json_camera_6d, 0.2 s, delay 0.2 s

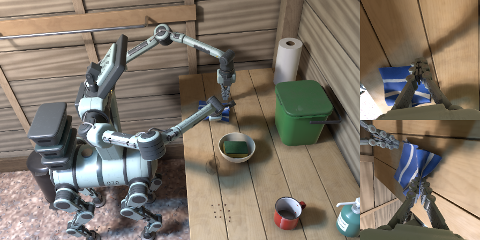R 155 -19 1583, 6 16 98, 12 98 -17, 4. L 226 -117 1684, 7 65 75, 100 -3 -7, 0. Camera 1935, -7 -74 -67
{"right": {"position": [0.155, -0.019, 1.583], "rotation": [0.992, -0.123, -0.036, 0.115, 0.979, -0.170], "gripper": 0.004}, "left": {"position": [0.226, -0.117, 1.684], "rotation": [0.020, -0.758, 0.652, 0.997, -0.031, -0.067], "gripper": 0.000}}

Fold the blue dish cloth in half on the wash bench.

{"right": {"position": [0.154, -0.017, 1.581], "rotation": [0.991, -0.129, -0.030, 0.122, 0.978, -0.169], "gripper": 0.000}, "left": {"position": [0.225, -0.118, 1.682], "rotation": [0.089, -0.756, 0.648, 0.992, 0.011, -0.124], "gripper": 0.000}}
